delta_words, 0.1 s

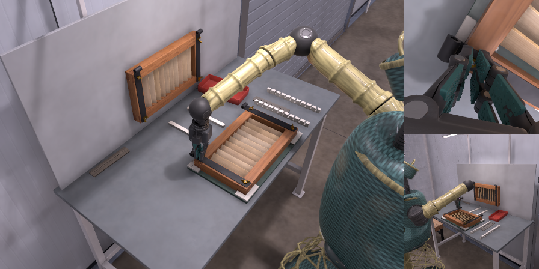R -11 1049 994, -1 100 0, 92 1 -38, 10. Base. Camera 1127, 0 69 72, 100 0 0

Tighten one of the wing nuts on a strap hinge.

R left 1 down 1 ccw 7 open 1 B500500500
